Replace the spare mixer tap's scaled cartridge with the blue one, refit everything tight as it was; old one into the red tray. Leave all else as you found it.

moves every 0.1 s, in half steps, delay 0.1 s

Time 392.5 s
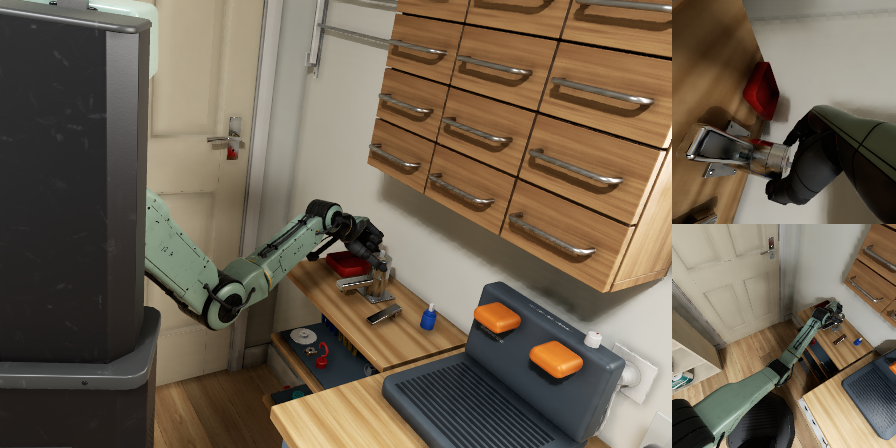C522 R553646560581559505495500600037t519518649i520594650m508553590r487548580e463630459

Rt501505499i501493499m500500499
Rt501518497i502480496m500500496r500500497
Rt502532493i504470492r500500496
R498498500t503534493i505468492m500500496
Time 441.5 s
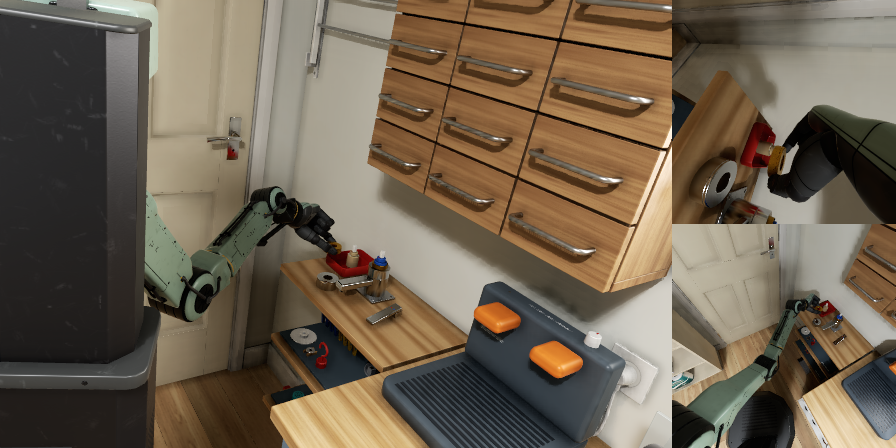C522 R522646574582557504495500600026t520524649i519586650m508553578r487550570e449631464

R576446463i503478495r500501498
R581454459t501521496i503479495r499502499
R581462461i503478495
R570480466t501522495
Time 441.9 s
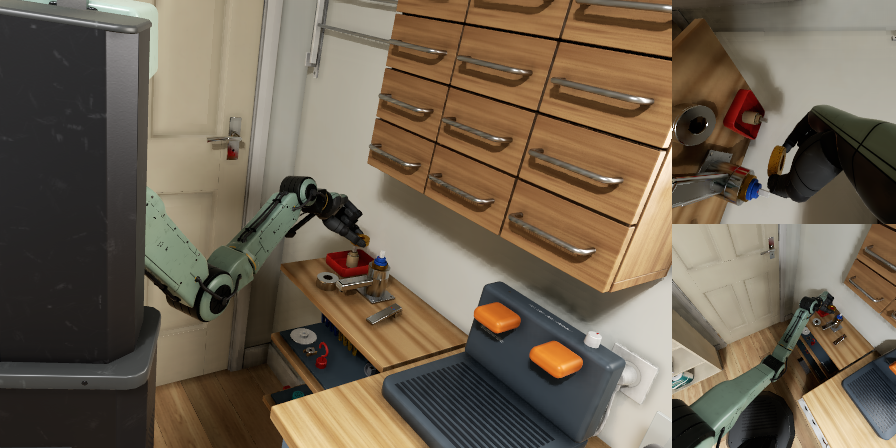C522 R542633565582557504495500600027t520524649i519586650m508554576r486552568e460628463

R554494474
R533510483
R513518492
R503514496t501523495i504477494
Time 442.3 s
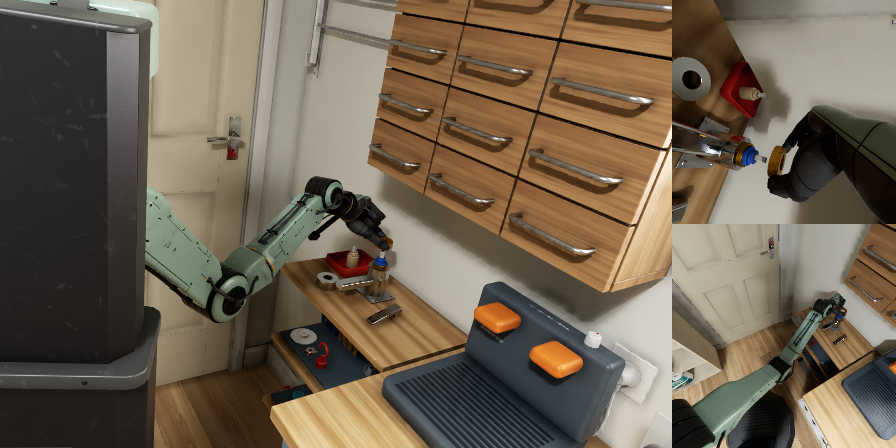C522 R552632560582557504495500600027t520524649i519586650m508554576r486552568e464627462

R500504500t501524495i504476494
R500500500
Rt501524494
R500500500
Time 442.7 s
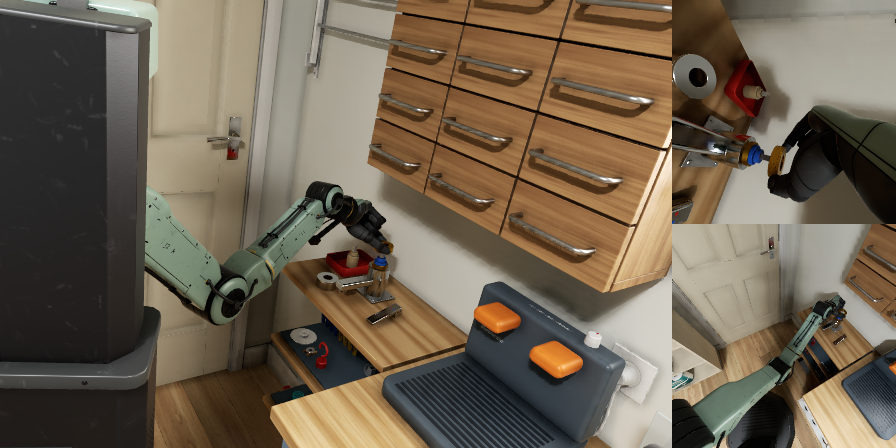C522 R552634560582557504495500600027t519524649i520586650m508554576r486552568e464628461

R500506502502502500500
R502512502
R502518502502502498500
R500524502500504498500
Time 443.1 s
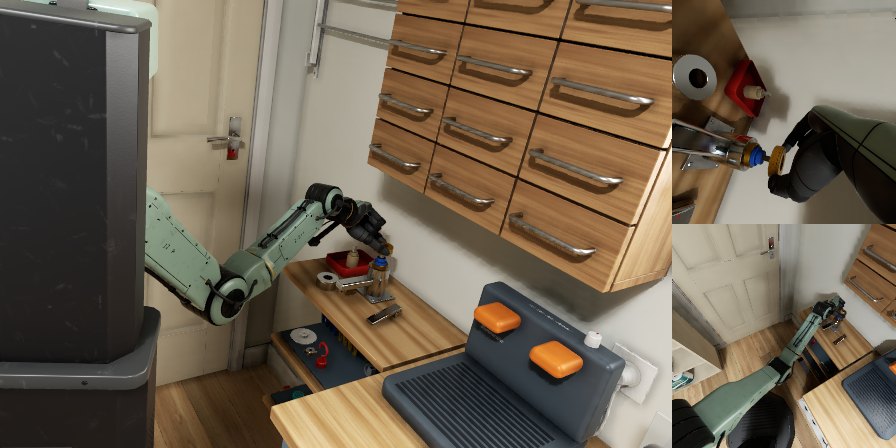C522 R553636560582557504496499600027t519524648i520586650m508554576r486552568e463628461

R498526502500508500500
R498522502500508500500
R498520502500508500500
R500518502500510500500
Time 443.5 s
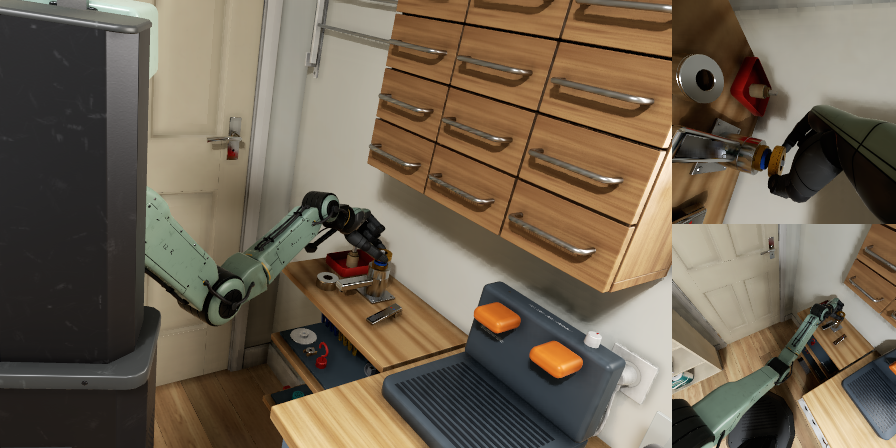C522 R553641560582557500501499600027t519524648i520586650m508554576r486552568e462629461

R500512502500510498500
R500508502500510498500
R500506502500510500500t503525494i503475493
R500502502500510500500
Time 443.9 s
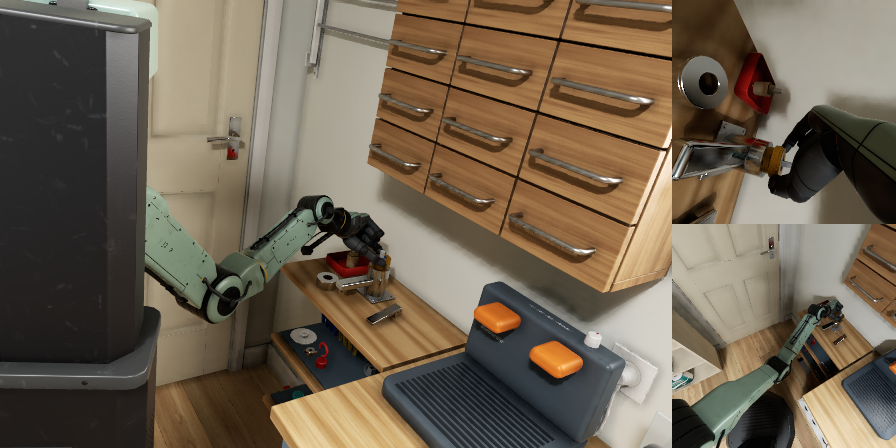C522 R553644560582556493510498600027t519524648i520586650m508554576r486552568e461628463

R500500502500510500500
R500500502500510500500
hold
hold
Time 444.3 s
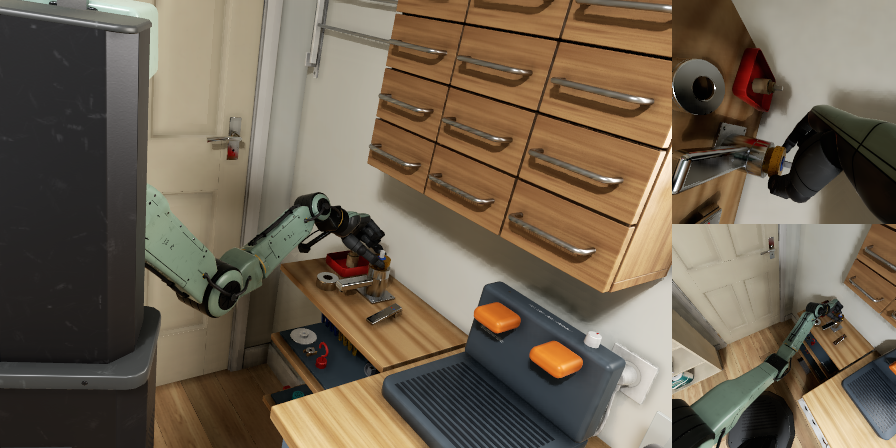C522 R553645560582556487516499599027t519524648i519586650m508554576r486552568e461627465

R500500500t503526494i504475493
hold
hold
R500502500
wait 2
R502500500502500516500t502514498i502487498
R504496501503498533500t500499500i500499500
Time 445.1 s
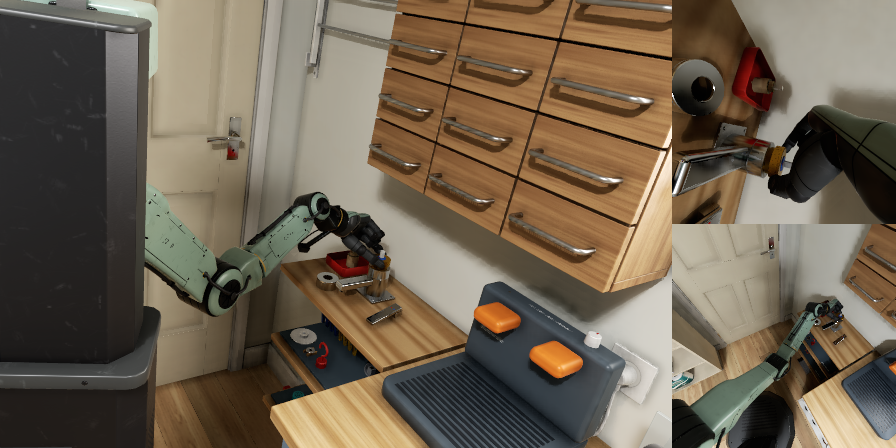C522 R552645560581557487517499599027t518524648i519586650m508554576r486552568e460626465

R506496499505498537500i500501500
R506496499505500537500
R506494499506500539500t501500500i500501500
R507494497507500537500t500499500
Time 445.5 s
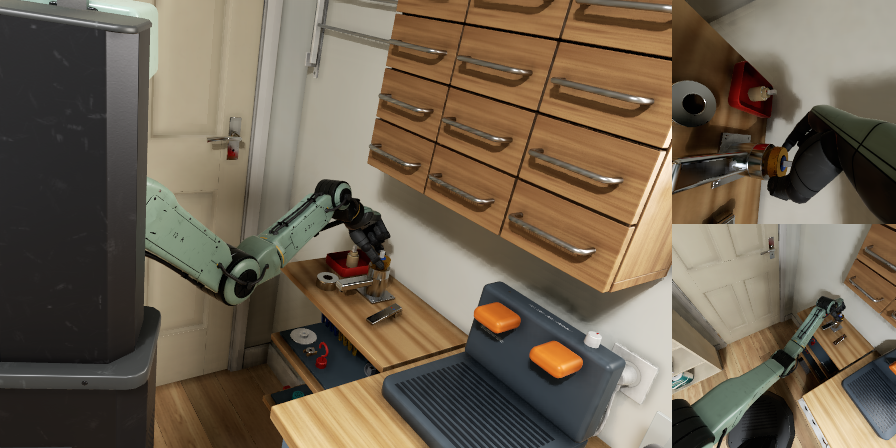C522 R553645560559580490516500599031t519521649i519588650m508554576r486552568e470619468

R499498490504500527500t500496500i500505500m500500501r500500501
R490500482503500519500t500492500i500509500m500499506r500498505
R483502477504500515500t501490500i501513499m500498509r500499506
R486502472502500512500t500490500i501514499m500498509r500499506
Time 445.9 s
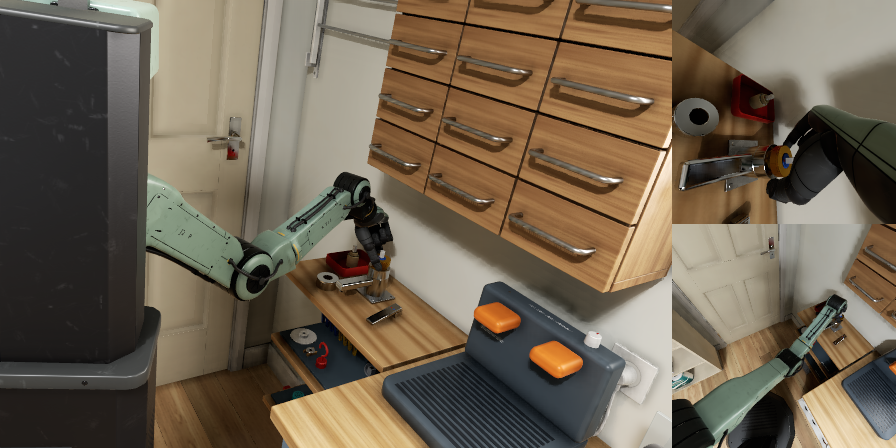C522 R551645558546588493516500599040t519516649i519597650m508553579r486551571e473617468

R505502464501500508500t500490500i501514499m500500507r501499506
R524502459t500489500i501512499m500501505r501498505
R537502457t500489500i501509500r501498504
R539500457t500491500i500503501
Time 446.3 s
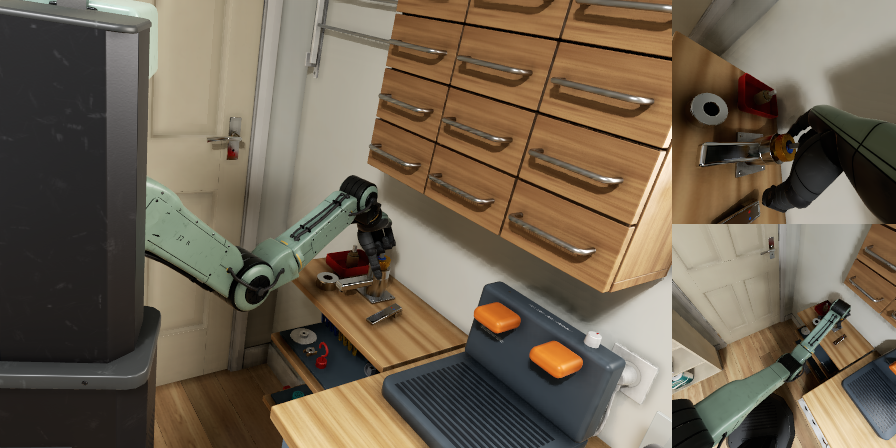C522 R553645551542591494515499599066t519504649i521624647m508552588r487549578e475620463

R525500453i499495503m500500501
R501504452i499487504
R474506458i501482506
R451508473i505480506
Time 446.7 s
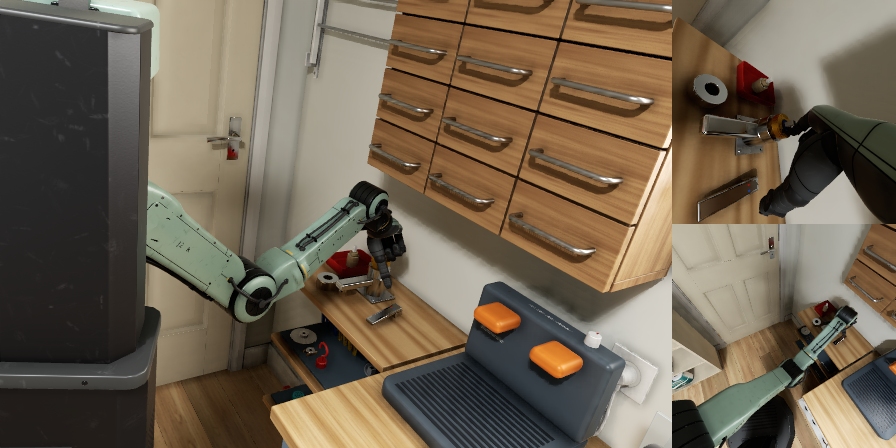C522 R556644540542590494517498598073t519496649i515625647m508553589r487548579e475624457

R436510497i506485504
R428514522i506492502
R441516542i506500501
R468502550i500505499
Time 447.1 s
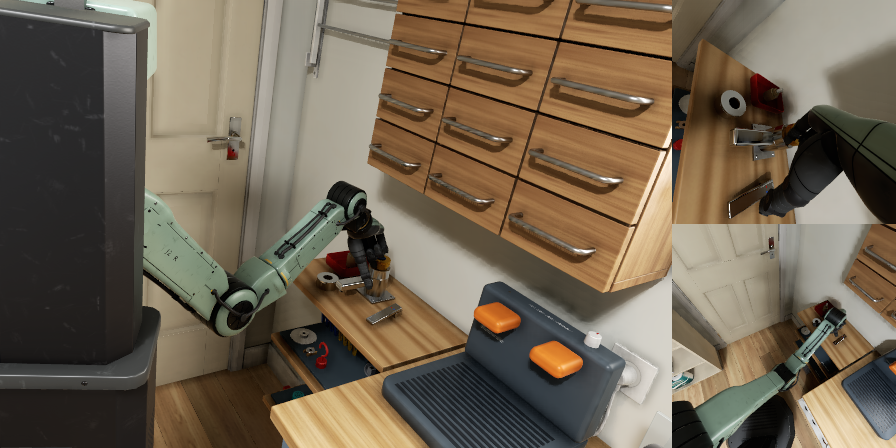C522 R544646542542591494517498599065t519496649i521609651m508553589r487548579e469629455

R504498543i498506499
R537496534
R554500520i499503499
R563500501
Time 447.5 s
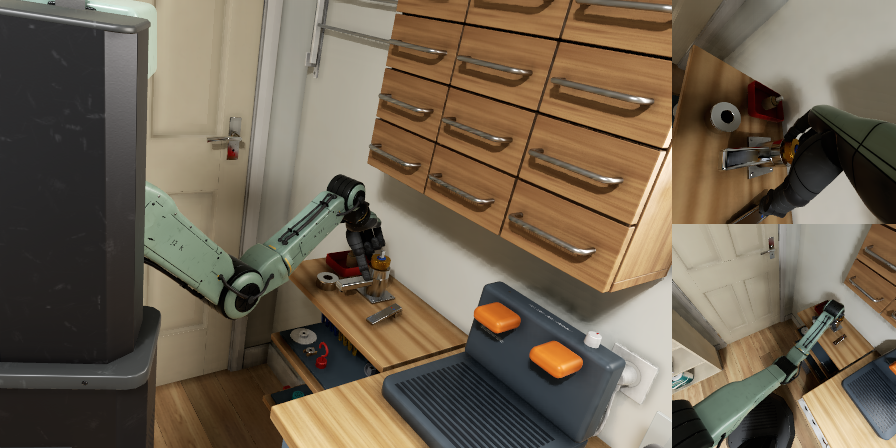C522 R547646551541591493515500599070t519496649i522618650m508553589r487548579e472622463

R560500479i496497500
R546498460i496493501
R524500449i497488502
R498504447i500484504
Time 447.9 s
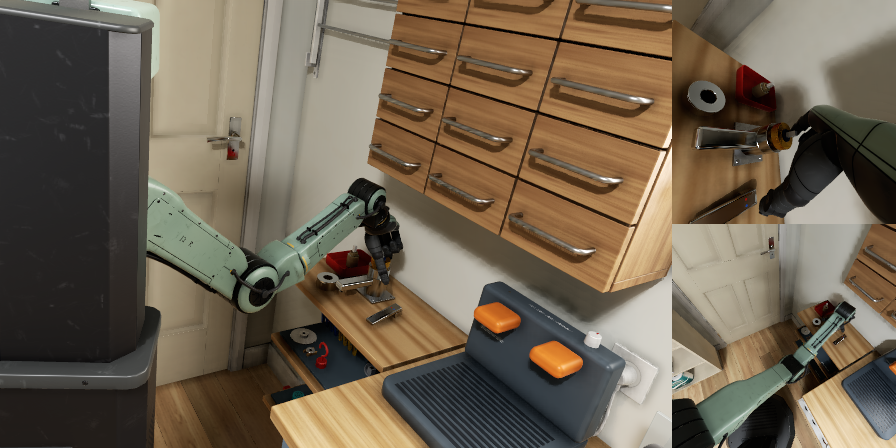C522 R557645546542591494516499599073t519496649i515625647m508553589r487548579e477621460

R472506457i503484504
R451506475i504487503
R437508499i504493502
R437506517i504500501
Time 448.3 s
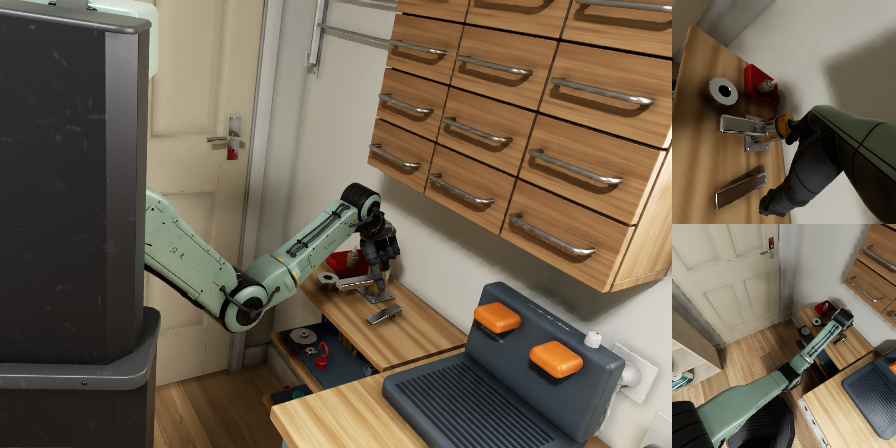C522 R549645540542591494517499599064t519496649i518606651m508553589r487548579e471628455

R451502533i502504500
R469500544i501506499
R504500543i499507499
R535500538i499506499
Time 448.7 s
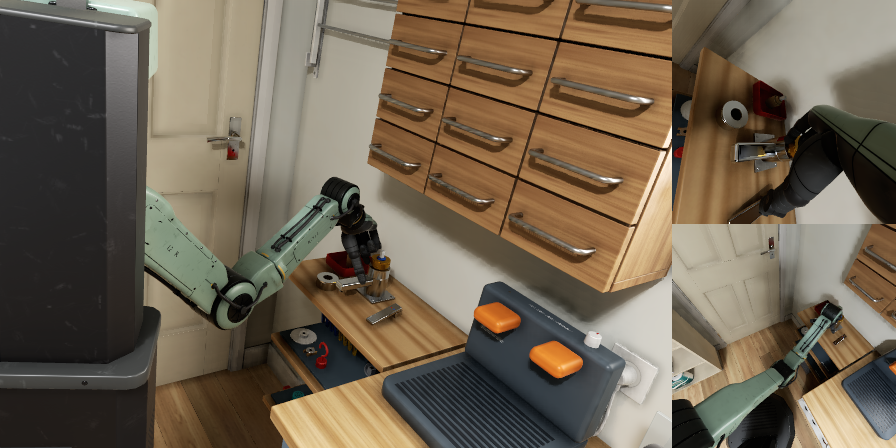C522 R542646547542591493516500599066t519496649i521611651m508553589r487548579e468628458

R552500520
R563500499i497503499
R560500479
R546500460i496493501
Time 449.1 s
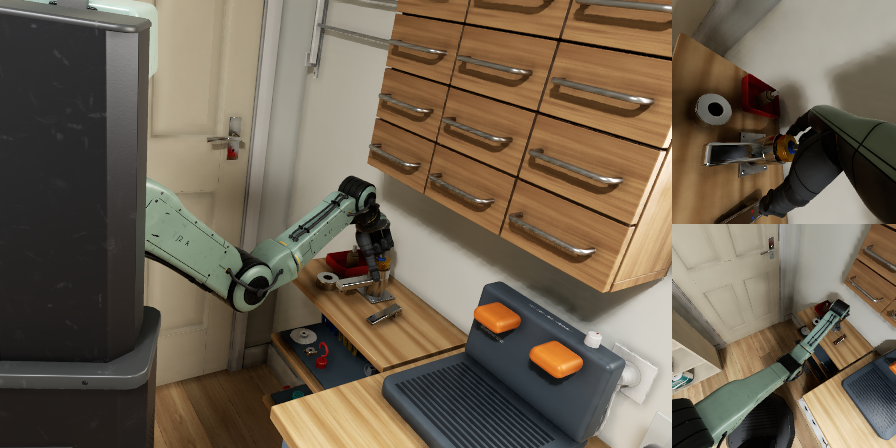C522 R552646551542591494515500599073t519496649i521623648m508553589r487548579e474620463

R524502449i497488502
R500504447i500484504
R472506457i504484504
R450508472i504486503
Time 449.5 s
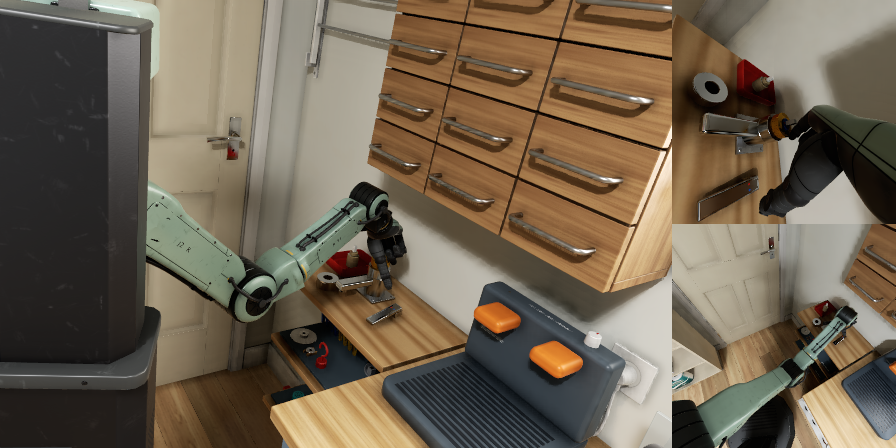C522 R556645541542590494517498598068t519497649i516614650m508553589r487548579e475624457

R436508497i504493502
R437506517i504500501
R451504533i503504500
R469500544i502507499
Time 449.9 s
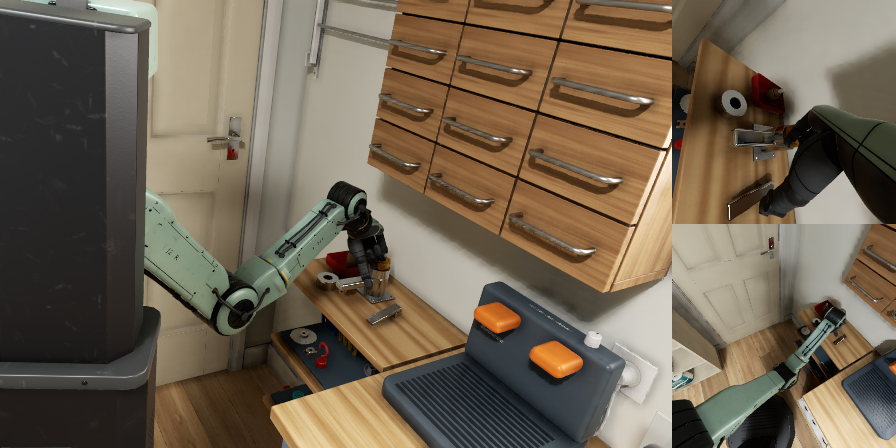C522 R543646543542591494516499599065t519496649i521607652m508553589r487548579e468629457

R502500543i500508499
R535500536i498506499
R552500520
R561500499i497502499
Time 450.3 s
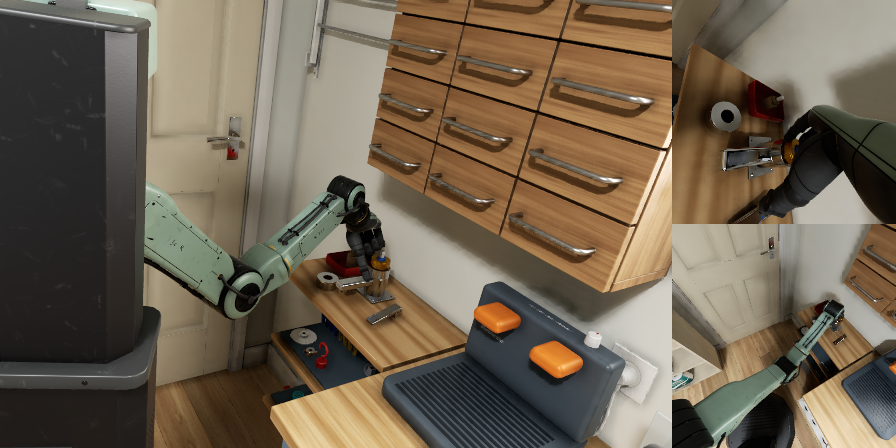C522 R547646552541591493515500599070t519496649i522618650m508553589r487548579e472622463

R560500477
R549500459i496494501
R526504449i497489502
R500504447i499484504
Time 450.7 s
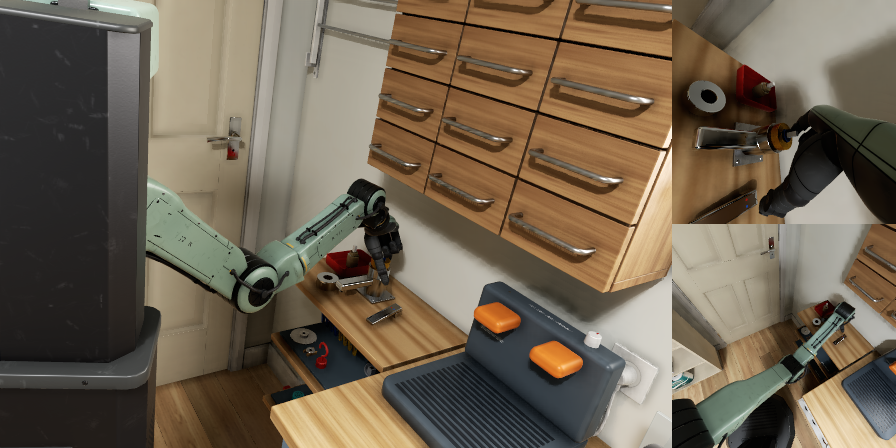C522 R557646547542591494516500599074t519496649i517626647m508553589r487548579e477620462

R470506455i503484504
R450508470i504485504
R438508497i504492502
R437506517i504499501
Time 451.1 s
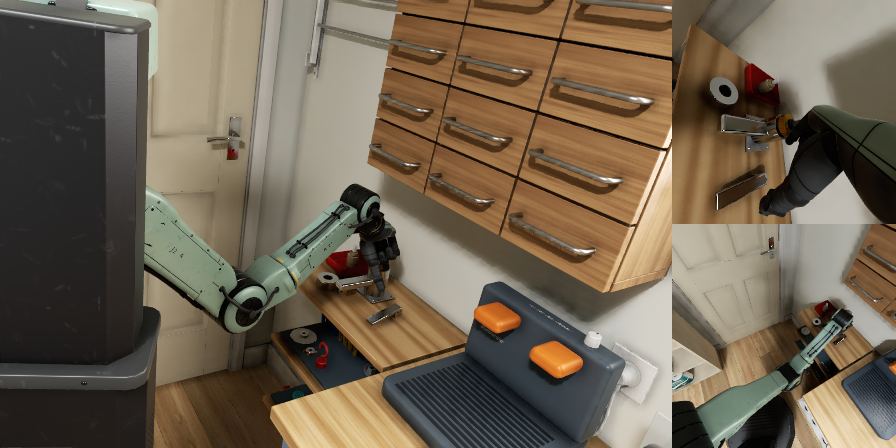C522 R549646540542591494517499599064t519496649i518606651m508553589r487548579e471628455

R449504533i502504500
R467500544i501507499
R504498543i499508498
R537500538i499506499
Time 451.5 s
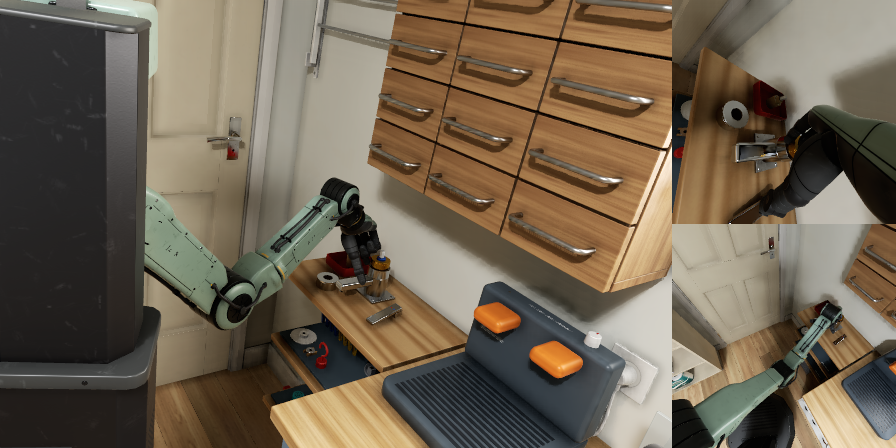C522 R542646547542590493516500599066t519496649i520610651m508553589r487548579e468628458

R556500535
R564500530i497503499
R544500517
Ri499500500
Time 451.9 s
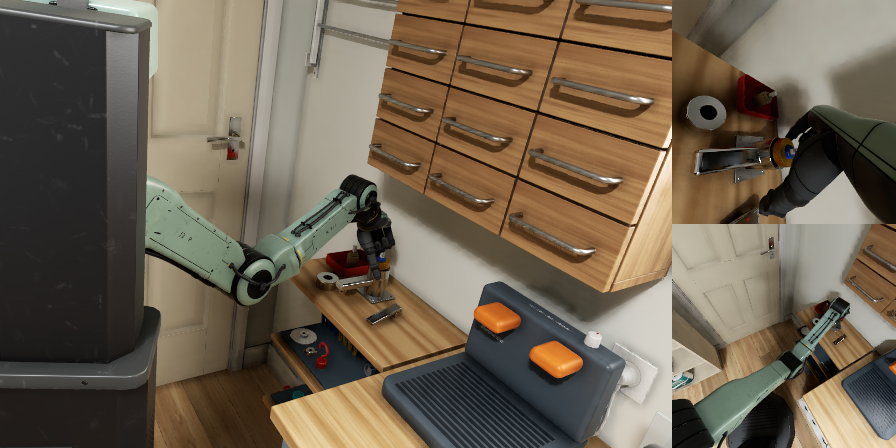C522 R553646555542591493516500599069t519496649i519616650m508553589r487548579e475618465

hold
Ri501499500
R501502496m499500501
R498502484
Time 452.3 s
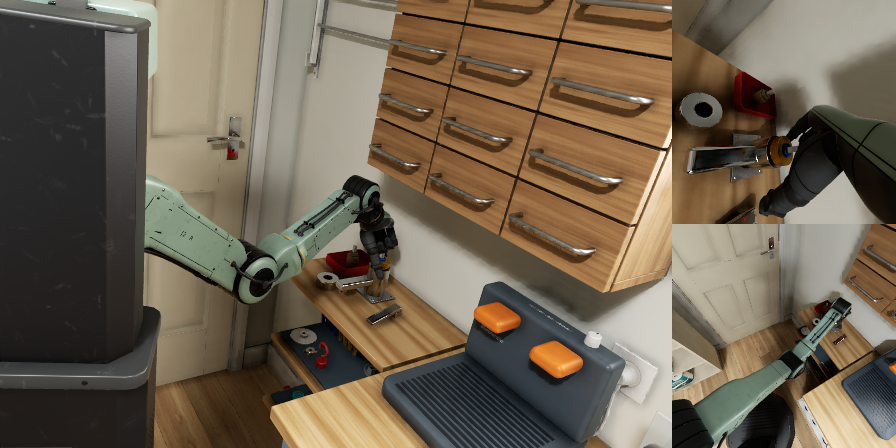C522 R554646555542591494516500599068t519496649i519615650m508553589r487548579e476617465

R498502469
R512504461
R527504457
R521504451i500489503
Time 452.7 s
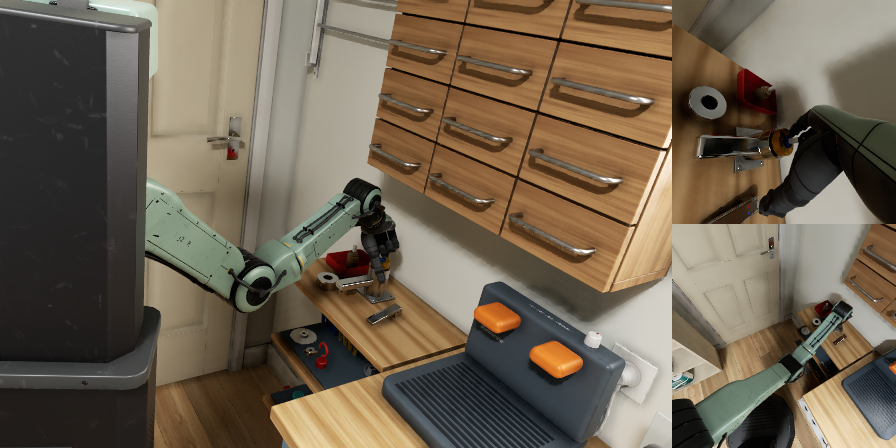C522 R555646550542590494516499599074t519496649i519626647m507553590r487548579e476620462

R500504447i501485504
R472506457i503483505m501500499
R450508472i505483505
R436508497i505490503
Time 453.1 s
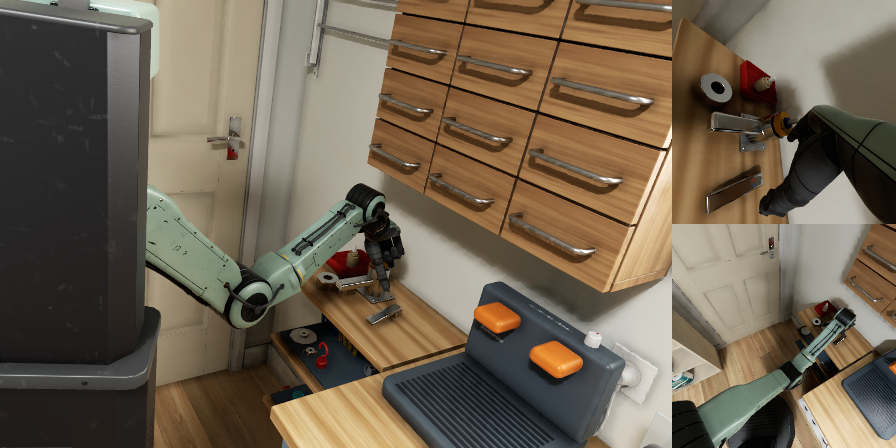C522 R555645540542590494517498598067t519497649i516612650m508553590r487548579e475625457

R437506517i505498501
R453500533i502504499
R471500544i500507499
R501500545i498508498
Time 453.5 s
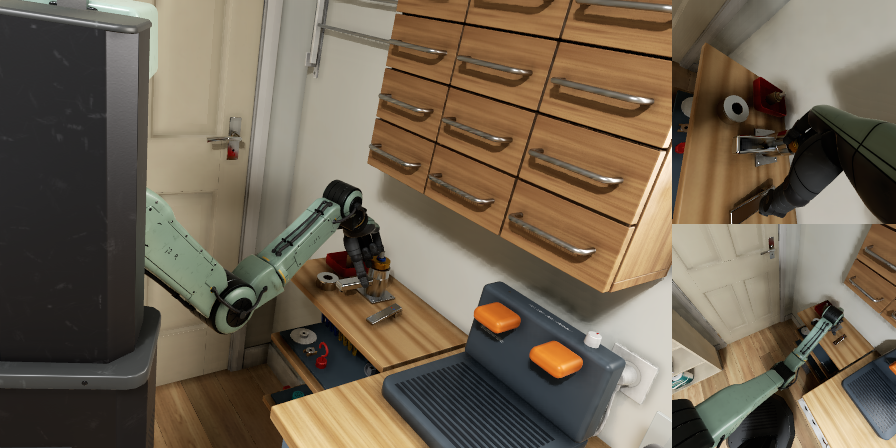C522 R542646546542591494516500599066t519496649i521610651m508553589r487548579e468628458

R533498537
R552498520i498503499
R563500499i497504499
R564500477i496501499
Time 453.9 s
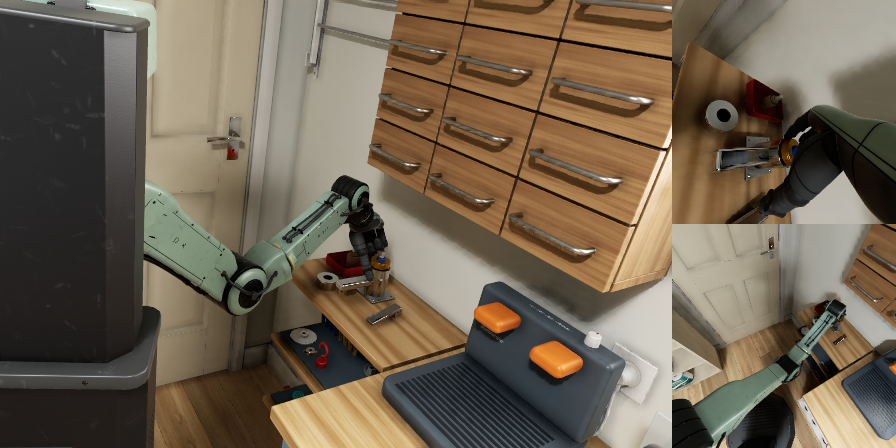C522 R550646552542591494514500599072t519496649i523622649m508553589r487548579e474621463

R552500461i496494501
R528502448i496489502
R500504445i498484504
R472506457i502483505
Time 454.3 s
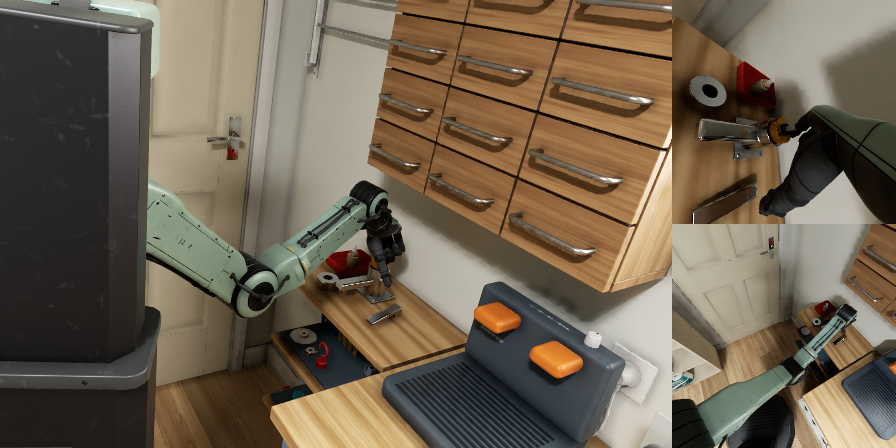C522 R557645544542591494516499599074t519497649i515626646m508553589r487548579e477621460

R451508473i503484504
R438508497i504490502
R435504519
R446500535i503504500
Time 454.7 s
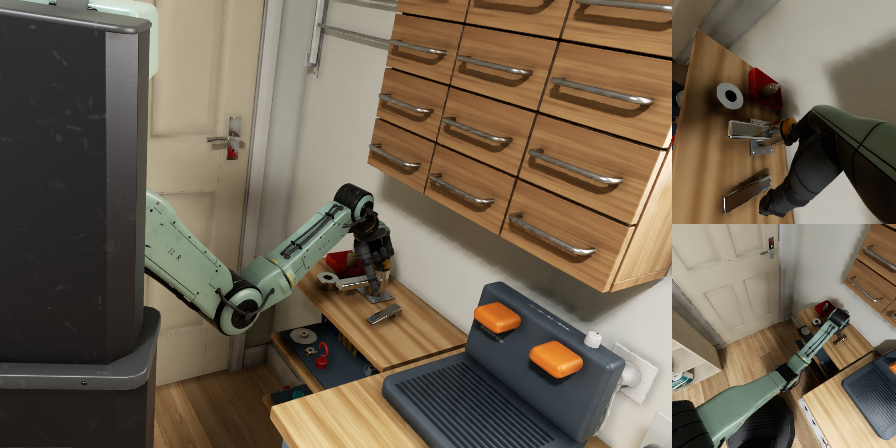C522 R546646541542591494516499599064t519496649i519606651m508553589r487548579e469629456

R467500544i501507499
R504500543i500508499
R537500538i499506499
R556500535i499504499
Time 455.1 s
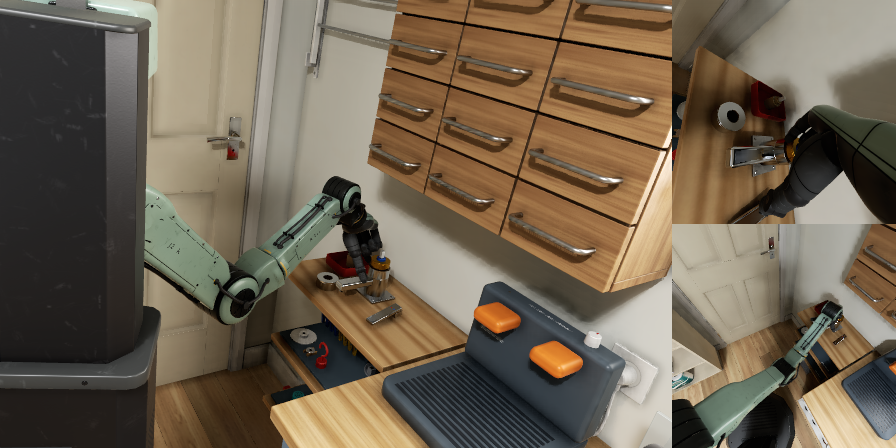C522 R544646549542591493516500599067t519496649i521612651m508553589r487548579e469626460

R564500530
R544500517i497500500
Ri499500500
R500502498m499500501
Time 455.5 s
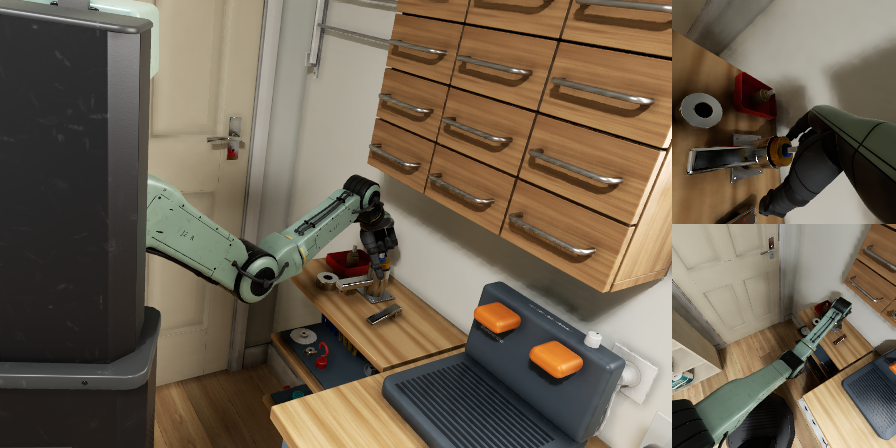C522 R554646555541591493516500599069t519496649i519616650m508553589r487548579e476617466

Ri501499500
R500502500t500502500i501498500
R497502508501490492500t500505500i500495500
R494504513501482482500t500508500i500492500
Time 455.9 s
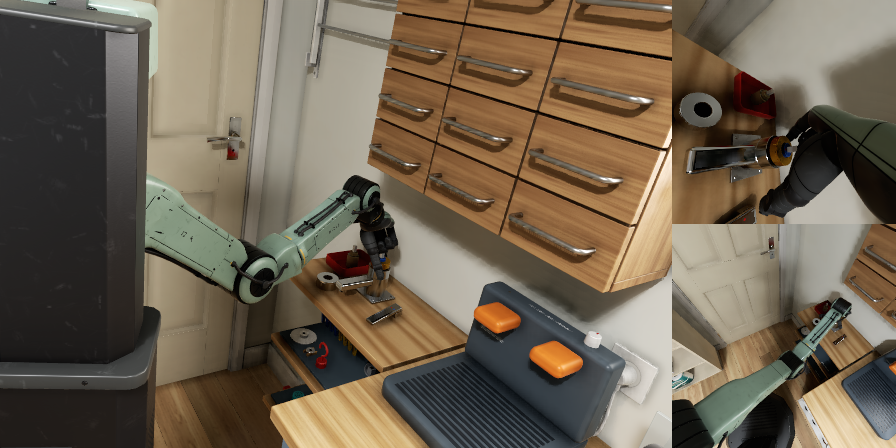C522 R554646556544590495513499599065t519498649i519613650m507552589r487548579e475618465

R492504515501478478500t500510500i500490500
R492504513501478478500t500511500i500489500
R495504507503478478500t500511500i500489500
R495502505503478478500t500511500i500489500
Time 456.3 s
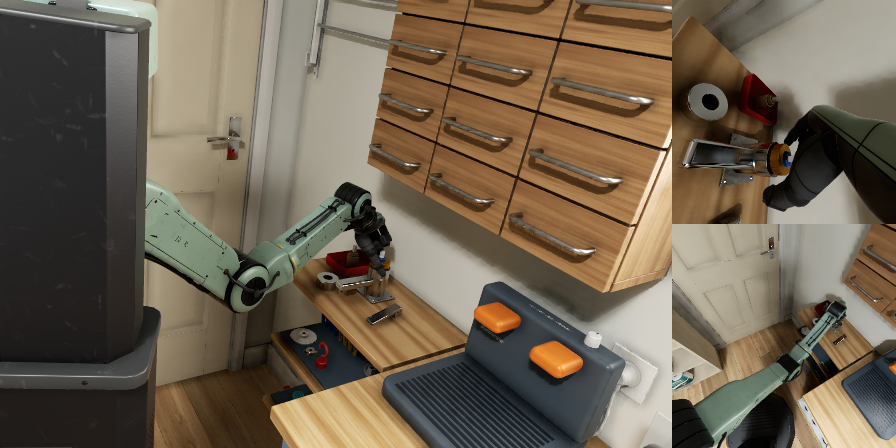C522 R553646559558581505496497600046t519511649i519600650m507553590r487548579e472623462

R498502502501478478500t500510500i500489500
R498500502503478480500t500510500i500489500
R498504500503478480500t500509500i500489500
R498504498501478478500t500509500
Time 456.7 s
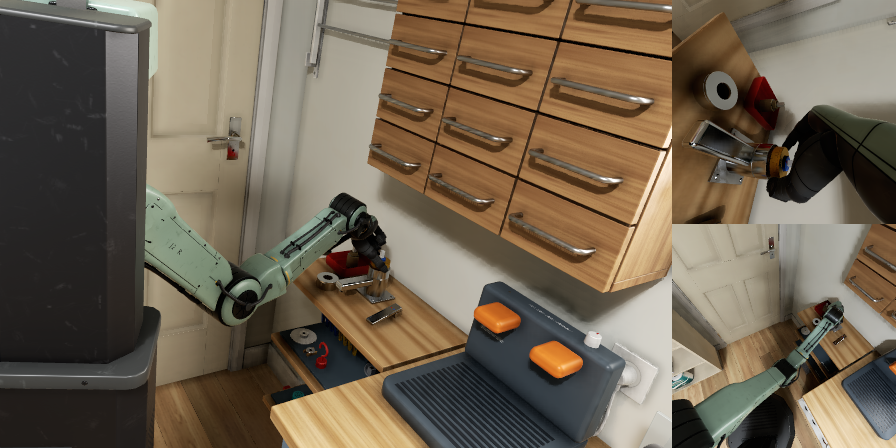C522 R552646560568572516481497598031t519522649i519590650m507552589r487548579e470626459

R498504498501478478500t500503499i501495499
R498502498503480480500t501516497i503482496m501500497r500500498
R498502498502486488500t502528492i505470491m501500496r500500496
R500500500501496496500t502533491i505468490
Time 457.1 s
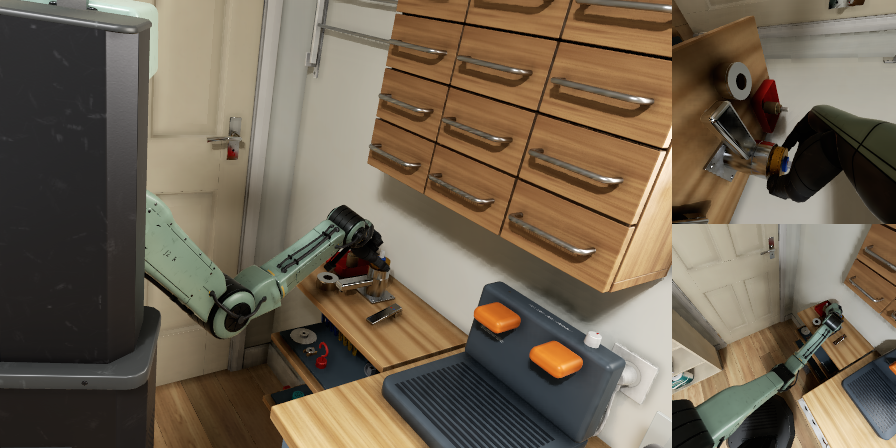C522 R552646560575560528465500594027t520524649i520587650m508552587r487548577e468630454

R500500502500508500500t501534490i505466489m500500496r500500496
R497500504500516502500m500500496r500500497
R497500506500524500500m500500496r500500497
R499500506500532500500m500500496r500501497
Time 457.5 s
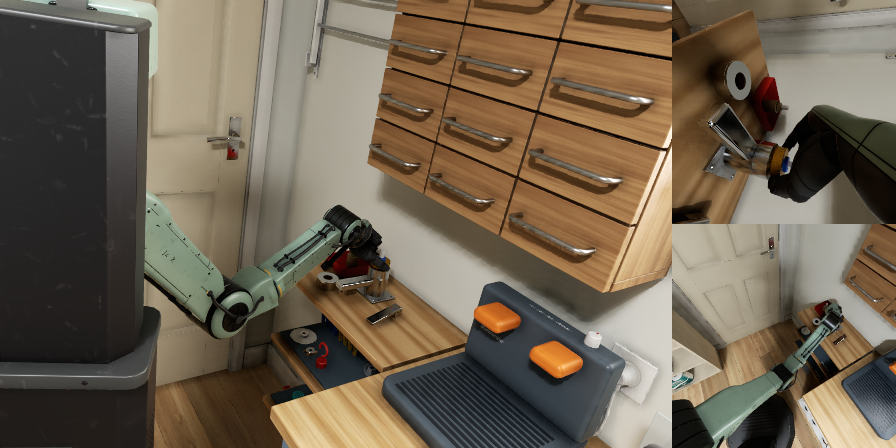C522 R552647560576561522472499596027t519524649i519586649m508552583r487548573e467630455

R499500506498536500500
R499498506498536500500t505535490m500500496r500501497
R499498506498536500500
R499498506498538498500i505468490m500501497r499501497
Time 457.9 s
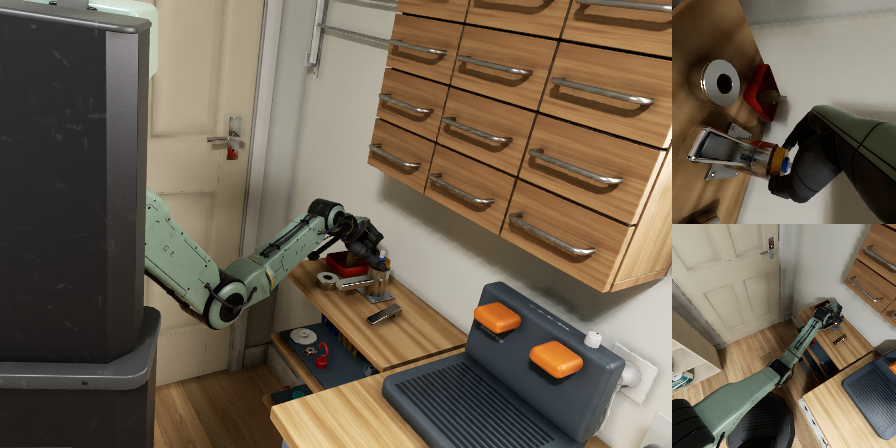C522 R553647560579561500500500600027t518523649i520585649m508553578r487550570e463628461

R499498506500538498500
R495498505500536500500
R495498507498536500500t507536490i505469491m500501499r500501499
R497496506498536500500
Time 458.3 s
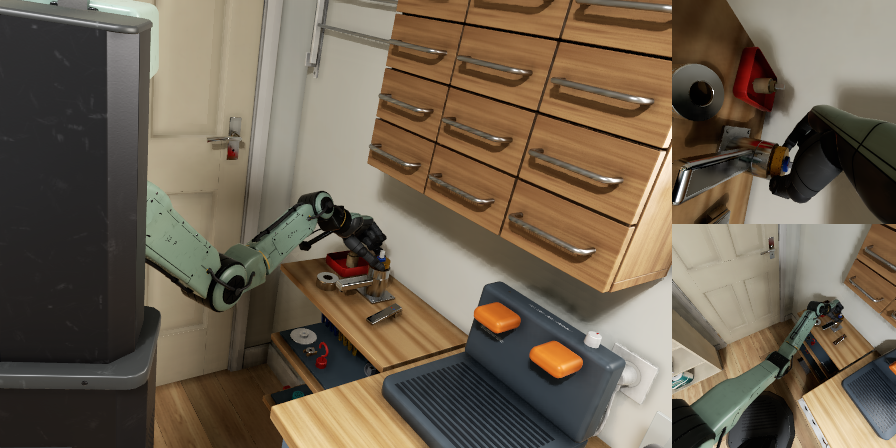C522 R553647561577561482523499597027t516523649i520585649m508553576r486550568e462625467

R497496504498524500500
hold
Rt508536490
hold
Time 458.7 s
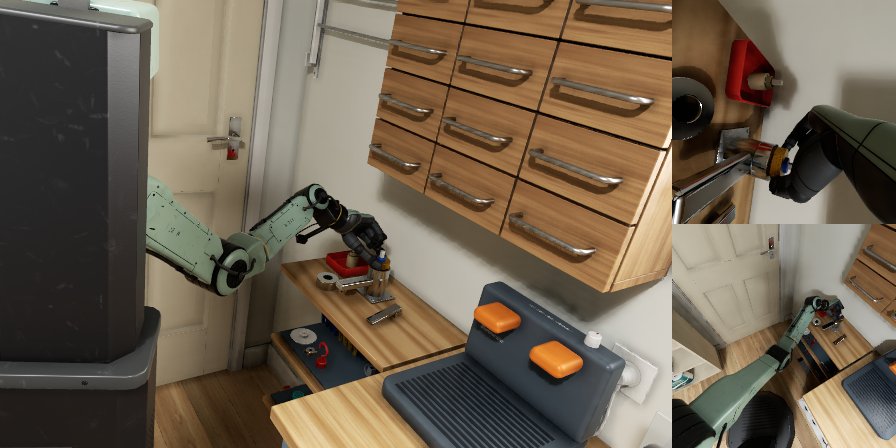C522 R553647561575561473535500594027t516523649i520584649m508554575r486551567e461620472

Rt507528493i503477494
Rt502510499i501492499
R498498498500502500500t499500500i500501500
Rt500499500
Ri500501500
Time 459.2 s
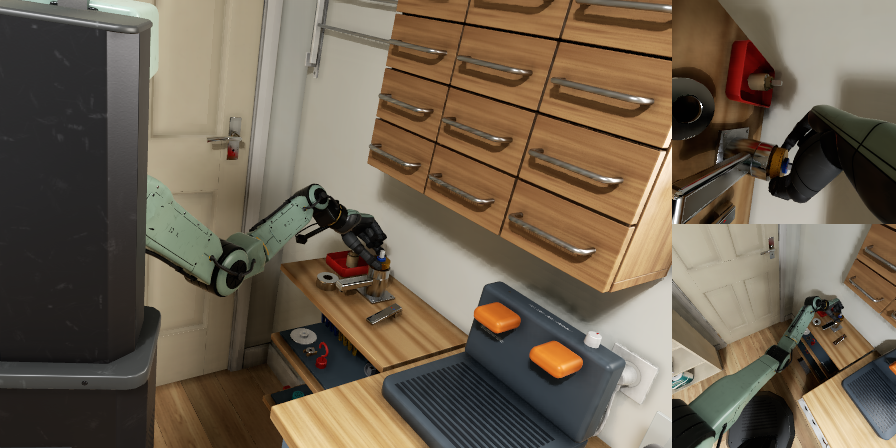C522 R553647561575561473534500594030t516521649i520586649m508554575r486551567e461620472

Rt500499500
R500500500t500497500i500502500
R500500500500502500500t501493499i499507500m500499504r500499504
R498498500t502493499i499512500m500498508r500499506
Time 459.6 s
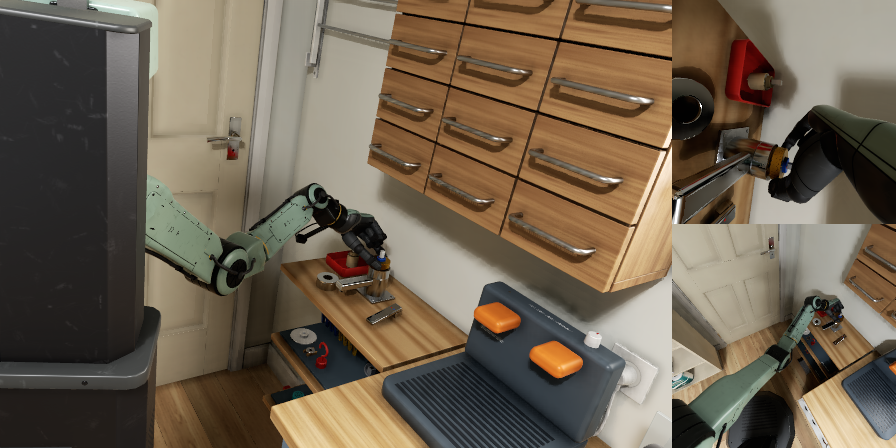C522 R553647561574561472535500594033t516519649i520588650m508554575r486551567e461620473

R492488503t502492500i499513500m500498509r500499508
R483480508t502492500i500512500m500499509r500499507
R471482506500496498500t501491500i500511500r500499506
R459490502498490498500t501490500i500511500m500501504r500499504
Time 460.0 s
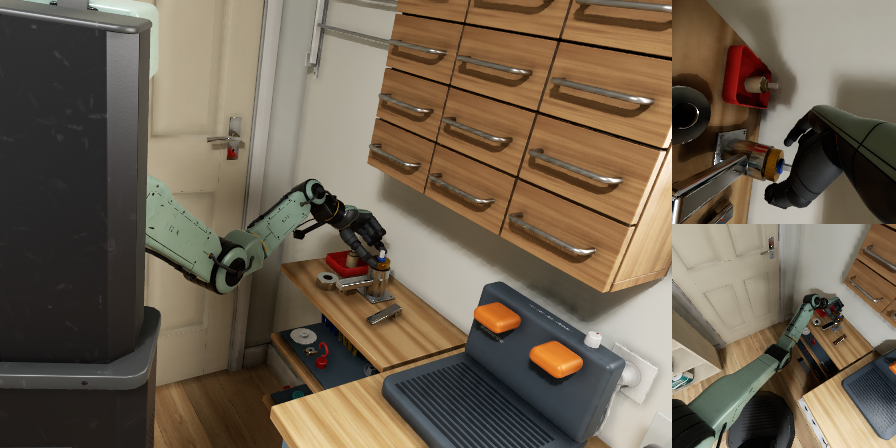C522 R550644562574561472535499594049t518509648i519604650m508552586r486550576e461619473

R439506499498484498500t501490500i500511500
R421518498500478498500t500492500i500507500
R414530495500474498500i500502500
R412534495498474498500t500498500
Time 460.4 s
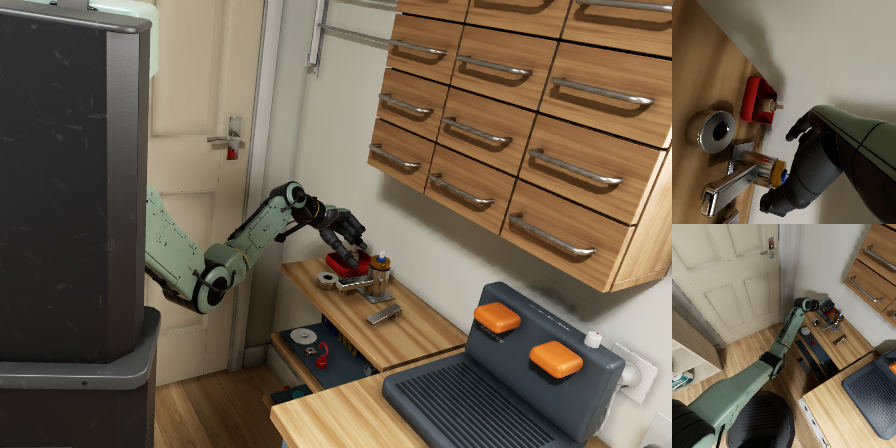C522 R533647562579559485519499598068t519497648i519616650m508553589r486549579e451631464

R414538495498474498500
R420540496500476498500
R436538495500480500500
R454534497498484500500r500500501
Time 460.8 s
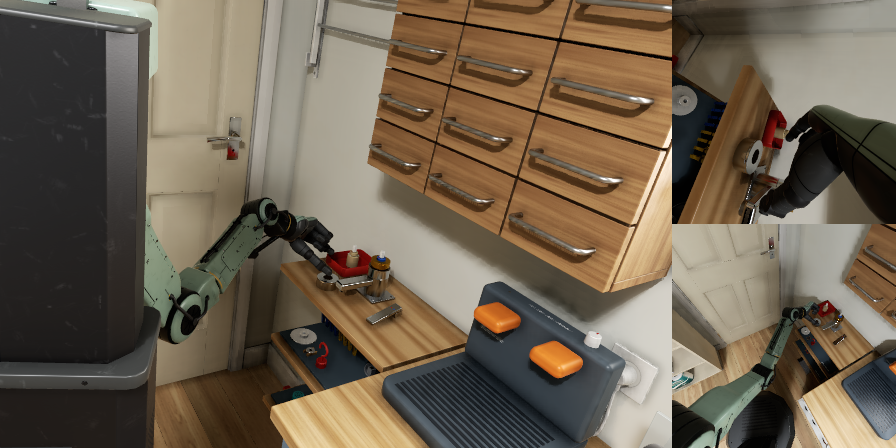C522 R516655562582558500501499600068t519497648i519615650m508553589r486549579e443640453

R478530499500490500500
R496526499500494500500
R504514499
R502506498
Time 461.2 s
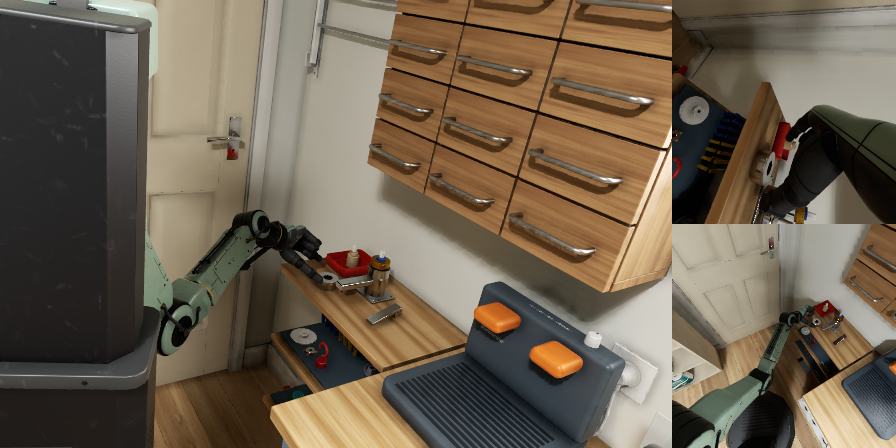C522 R513660562582557504495500600068t519497648i519615650m508553589r486549580e442641450

hold
R500500500
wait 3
R500498500
hold
hold
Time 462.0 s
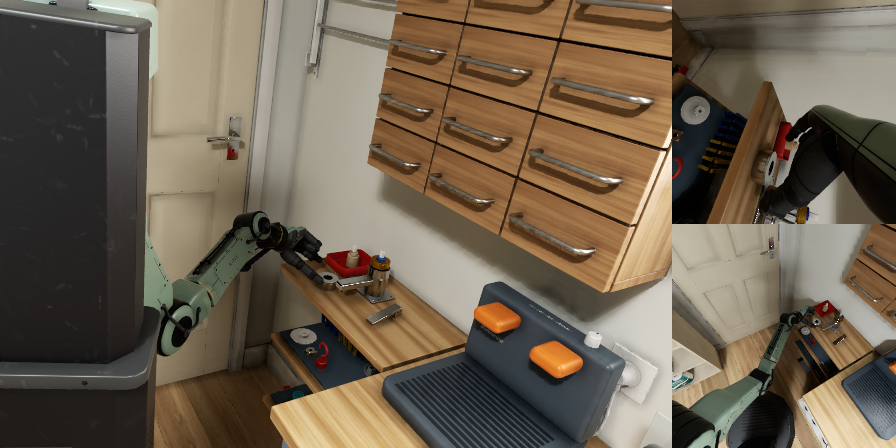C522 R513660562582558504496500600068t519497648i519615650m508553589r486549580e442641450

hold
R512514500t500505500i500496500
R524528500t500508500i500492500
R526530500t500511500i500490500
R520526501500498500500t500511500i500489500
